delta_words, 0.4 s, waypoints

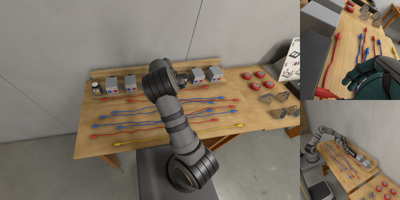R 171 625 545, -4 97 23, 97 9 -23, 22, tips 13 22 104, 20 57 106, 5 57 105. Base. Head -9 55. Camera 1553, 0 82 57, 100 0 0

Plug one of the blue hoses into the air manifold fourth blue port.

R left 112 up 27 near 49 tipnear 2 ccw 28 tipright 2t500500500i500500500m500501500 B500500500
